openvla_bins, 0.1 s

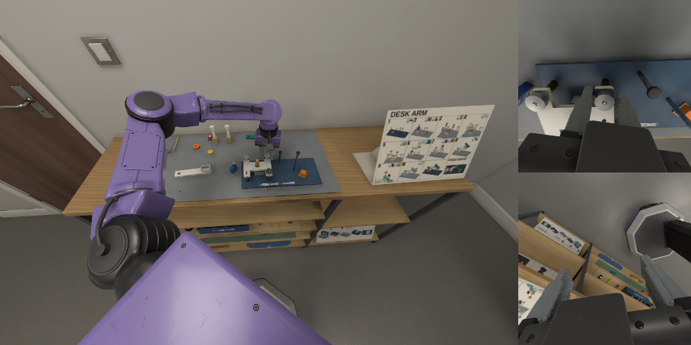R 468 178 259, 0 62 78, -64 60 -48, 94. L 34 -72 736, 0 62 79, 99 12 -9, 33. Base. Head 34 52. Camera 615, 0 -62 -78

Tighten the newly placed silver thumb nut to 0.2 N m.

128 128 128 128 128 128 255 128 128 128 129 108 103 90 128 128 128 128 128
